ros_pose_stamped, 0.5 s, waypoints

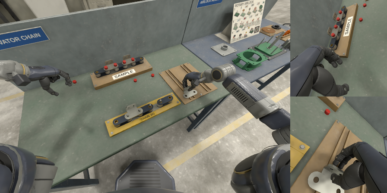R 559 -259 896, 0 0 -100, 89 45 0, 17, tips 15 31 125, 24 63 125, 6 63 125, -10 41 66, -21 39 59. L 433 368 1042, 0 0 -100, -90 43 0, 49, tips 15 -15 124, 24 -79 126, 6 -79 126, -10 -40 66, -21 -39 60. Base. Head 0 54. Camera 106 0 1436, 58 0 -81, 0 -100 0
right_pose: {position: {x: 0.5587, y: -0.2588, z: 0.8955}, orientation: {x: -0.524, y: -0.852, z: 0.002, w: 0.001}}
right_gripper: {position: 0.0172}
right_thumb: {thumb_x: 0.0152, thumb_y: 0.0310, thumb_z: 0.1246}
right_index: {index_x: 0.0241, index_y: 0.0629, index_z: 0.1253}
right_middle: {middle_x: 0.0060, middle_y: 0.0634, middle_z: 0.1255}
right_ring: {ring_x: -0.0101, ring_y: 0.0406, ring_z: 0.0659}
right_little: {little_x: -0.0211, little_y: 0.0393, little_z: 0.0592}
left_pose: {position: {x: 0.4328, y: 0.3683, z: 1.0424}, orientation: {x: 0.533, y: -0.846, z: 0.001, w: 0.002}}
left_gripper: {position: 0.0487}
left_thumb: {thumb_x: 0.0148, thumb_y: -0.0149, thumb_z: 0.1244}
left_index: {index_x: 0.0239, index_y: -0.0786, index_z: 0.1255}
left_middle: {middle_x: 0.0063, middle_y: -0.0787, middle_z: 0.1257}
left_ring: {ring_x: -0.0099, ring_y: -0.0403, ring_z: 0.0659}
left_little: {little_x: -0.0213, little_y: -0.0386, little_z: 0.0598}
base: {forward: 0.0000, left: 0.0000, turn_left: 0.000}
head: {pan: 0.000, tilt: 0.948}

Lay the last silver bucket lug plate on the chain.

right_pose: {position: {x: 0.5589, y: -0.2585, z: 0.8956}, orientation: {x: -0.524, y: -0.852, z: 0.002, w: 0.001}}
right_gripper: {position: 0.0000}
right_thumb: {thumb_x: 0.0153, thumb_y: 0.0400, thumb_z: 0.1246}
right_index: {index_x: 0.0232, index_y: 0.0536, index_z: 0.1255}
right_middle: {middle_x: 0.0060, middle_y: 0.0536, middle_z: 0.1256}
right_ring: {ring_x: -0.0101, ring_y: 0.0406, ring_z: 0.0658}
right_little: {little_x: -0.0208, little_y: 0.0393, little_z: 0.0593}
left_pose: {position: {x: 0.4328, y: 0.3684, z: 1.0424}, orientation: {x: 0.533, y: -0.846, z: 0.000, w: 0.002}}
left_gripper: {position: 0.0493}
left_thumb: {thumb_x: 0.0149, thumb_y: -0.0145, thumb_z: 0.1244}
left_index: {index_x: 0.0239, index_y: -0.0787, index_z: 0.1255}
left_middle: {middle_x: 0.0062, middle_y: -0.0788, middle_z: 0.1257}
left_ring: {ring_x: -0.0100, ring_y: -0.0407, ring_z: 0.0657}
left_little: {little_x: -0.0209, little_y: -0.0391, little_z: 0.0595}
